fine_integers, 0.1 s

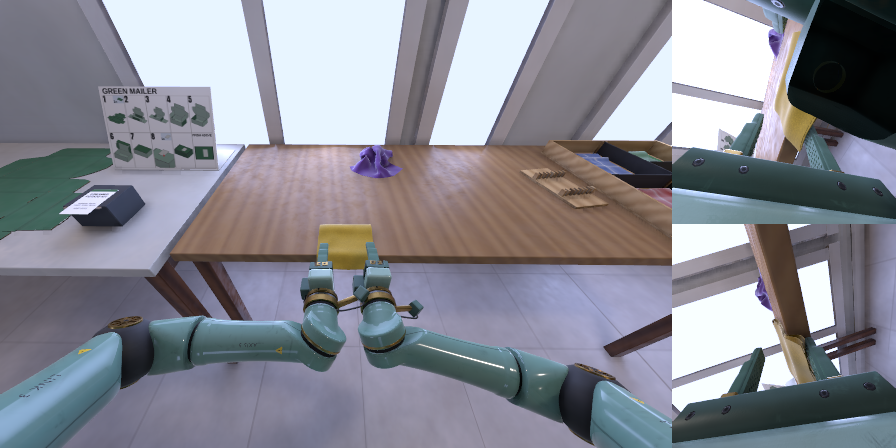R 582 -81 12, 99 1 -16, -16 5 -99, 56. L 579 27 12, 99 -1 -16, -16 -5 -99, 56. Base. Head 0 42. Camera 219 0 449, 74 0 -67, 0 -100 0
58188,-8077,1198,-12855,13494,-10868,5625,57854,2718,1198,-13626,13015,-11728,5572,0,0,0,4,7325

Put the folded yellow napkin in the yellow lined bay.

57970,-8091,1412,-12525,13130,-11113,5624,57595,2705,1390,-13310,12725,-11958,5572,-23,-3,0,22,7326
